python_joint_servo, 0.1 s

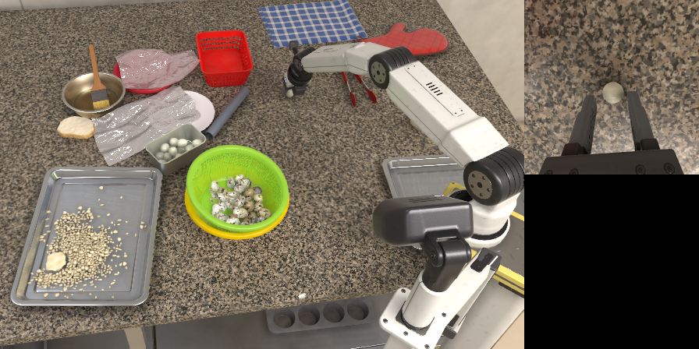R joints 24 80 47 -11 29 -159, 728 -298 33, 34 -25 -91, -61 -80 0, 32. Camera 105 828 1134, 35 -55 -76, -82 -57 5
arm.servo_j([0.424, 1.395, 0.819, -0.189, 0.510, -2.767])
arm.gripper.move(0.032)

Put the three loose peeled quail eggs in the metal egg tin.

arm.servo_j([0.426, 1.456, 0.732, -0.179, 0.535, -2.780])
arm.gripper.move(0.029)
